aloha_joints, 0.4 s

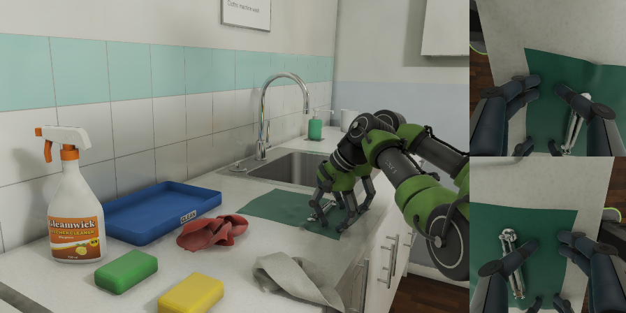R joints 13 -12 126 11 -75 165, 431 -280 17, 0 0 -100, -100 -6 0, 28, tips 0 -23 145, 12 23 146, -12 23 146. L joints -52 13 97 -30 -83 -133, 436 -141 16, 0 -1 -100, 100 -3 0, 21, tips 0 18 144, 12 -19 145, -12 -19 145. Torso joints 680. Base. Camera 186 687 381, 52 -82 -24, -84 -54 1
[-0.900, 0.232, 1.695, -0.518, -1.446, -2.327, 0.16, 0.000, 0.018, 0.144, 0.012, -0.019, 0.145, -0.012, -0.019, 0.145, 0.224, -0.213, 2.199, 0.191, -1.311, 2.875, 0.23, 0.000, -0.023, 0.145, 0.012, 0.023, 0.146, -0.012, 0.023, 0.146, 0.680, 0.000, 0.000, 0.000]

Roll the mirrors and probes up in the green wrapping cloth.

[-0.890, 0.242, 1.679, -0.515, -1.433, -2.332, 0.00, 0.000, 0.008, 0.141, 0.012, -0.009, 0.144, -0.012, -0.009, 0.144, 0.223, -0.198, 2.179, 0.198, -1.306, 2.869, 0.00, 0.000, -0.010, 0.141, 0.012, 0.013, 0.144, -0.012, 0.013, 0.144, 0.680, 0.000, 0.000, 0.000]
